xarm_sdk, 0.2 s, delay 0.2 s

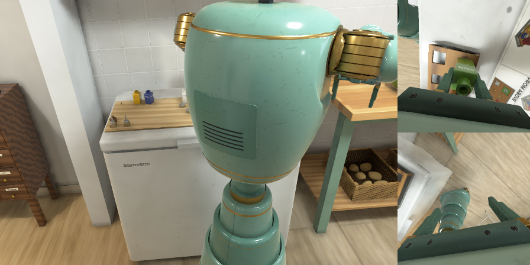R 354 -210 199, 0 0 -100, 0 -100 0, 110. L 433 194 100, 0 0 -100, 77 64 0, 44. Base. Camera -722 -341 673, 68 51 -52, 58 -81 -4
right.set_servo_cartesian([354.2, -210.0, 199.5, 180.0, 0.0, 0.0])
right.set_gripper_position(850)
left.set_servo_cartesian([433.2, 194.3, 100.2, -179.9, -0.1, 129.9])
left.set_gripper_position(338)
base.move(0.0, 0.0, 0.0)

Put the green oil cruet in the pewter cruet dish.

right.set_servo_cartesian([354.1, -210.2, 199.5, 180.0, 0.0, 0.0])
left.set_servo_cartesian([434.2, 194.4, 78.4, -179.9, 0.0, 129.9])
left.set_gripper_position(260)
base.move(0.0, -0.1, 0.0)
